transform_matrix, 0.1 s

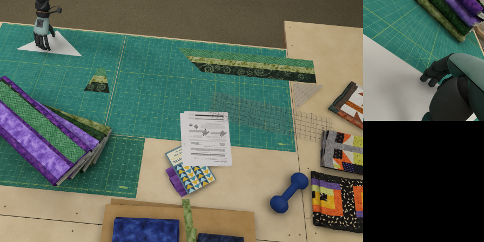R 182 -405 16, 1 0 -100, 100 -7 1, 81, tips 14 -1 124, 25 95 125, 5 96 125, -15 95 122, -38 93 108. Base. Camera 1267 359 1296, -47 0 -88, -9 100 4
matrix: 0.071 0.997 0.014 0.182 0.997 -0.071 -0.001 -0.405 0.000 0.014 -1.000 0.016; gripper: 0.081; thumb: 0.014 -0.001 0.124; index: 0.025 0.095 0.125; middle: 0.005 0.096 0.125; ring: -0.015 0.095 0.122; little: -0.038 0.093 0.108
base: 0.000 0.000 0.000

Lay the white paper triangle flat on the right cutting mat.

matrix: 0.072 0.997 0.012 0.181 0.997 -0.072 -0.001 -0.405 -0.001 0.013 -1.000 0.016; middle: 0.005 0.095 0.125; little: -0.038 0.094 0.107
